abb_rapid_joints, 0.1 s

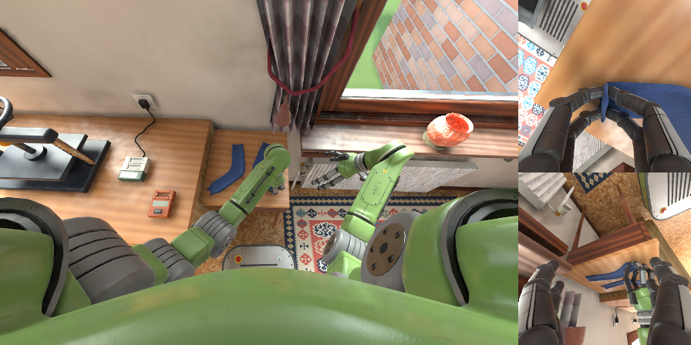R joints 34 -26 59 75 164 136 -44, 438 -271 872, 26 48 -84, -87 50 1, 126, tips 18 -74 147, 18 74 147, -18 74 147, -18 -74 147. L joints -38 2 29 65 40 -119 -68, 422 -69 754, 0 0 -100, 83 56 0, 1, tips 19 9 144, 18 -8 144, -18 -8 144, -18 8 144. Torso joints 713. Base. Camera 95 -3 1540, 45 -1 -89, -2 -100 0
T_ROB_R: MoveAbsJ [33.5,-26.5,59.2,74.5,163.6,136.0,-44.3], vmax, fine, tool0;
T_ROB_R: g_MoveTo 126.1;
T_ROB_R: Set_thumb [18.4,-73.8,146.7];
T_ROB_R: Set_index [18.4,73.6,146.7];
T_ROB_R: Set_middle [-18.4,73.6,146.7];
T_ROB_R: Set_ring [-18.4,-73.7,146.7];
T_ROB_L: MoveAbsJ [-37.9,2.5,28.7,65.5,40.4,-119.3,-67.7], vmax, fine, tool0;
T_ROB_L: g_MoveTo 0.7;
T_ROB_L: Set_thumb [18.5,8.7,144.3];
T_ROB_L: Set_index [18.4,-8.0,143.5];
T_ROB_L: Set_middle [-18.4,-8.3,144.0];
T_ROB_L: Set_ring [-18.4,8.5,143.9];
Set_torso [713.5];
Set_base [0.0,0.0,0.0];

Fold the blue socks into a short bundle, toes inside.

T_ROB_R: MoveAbsJ [33.5,-26.2,58.0,74.3,164.5,134.4,-43.8], vmax, fine, tool0;
T_ROB_L: MoveAbsJ [-37.8,2.7,28.4,64.7,39.8,-118.0,-68.5], vmax, fine, tool0;
T_ROB_L: g_MoveTo 0.0;
T_ROB_L: Set_thumb [18.5,-7.1,136.3];
T_ROB_L: Set_index [18.4,14.1,131.5];
T_ROB_L: Set_middle [-18.4,14.5,131.9];
T_ROB_L: Set_ring [-18.4,-14.5,131.9];
Set_torso [721.5];
